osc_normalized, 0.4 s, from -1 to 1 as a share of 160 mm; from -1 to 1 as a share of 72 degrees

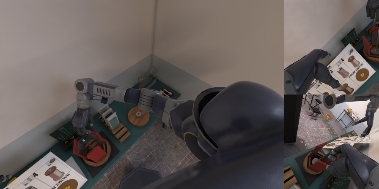R 457 50 274, -1 2 -100, -63 78 3, 22, tips 15 28 124, 23 66 125, 6 65 125, -10 39 65, -22 39 59. L 342 360 344, 0 0 -100, -100 -1 0, 96, tips 15 12 123, 21 -106 124, 4 -106 125, -13 -107 122, -28 -104 102. Base. Camera 96 -41 886, 50 -34 -79, -56 -83 0

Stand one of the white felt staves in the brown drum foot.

[0.049, -0.170, 0.112, -0.008, -0.001, -0.340, 0.53, 0.000, 0.000, 0.000, 0.000, 0.000, 0.000, 0.000, 0.000, 0.000, 0.000, 0.000, 0.000, 0.000, 0.000, 0.000, -0.001, -0.003, 0.001, 0.000, 0.000, 0.000, -1.00, 0.000, 0.000, 0.000, 0.000, 0.000, 0.000, 0.000, 0.000, 0.000, 0.000, 0.000, 0.000, 0.000, 0.000, 0.000, 0.000, 0.000, 0.000]
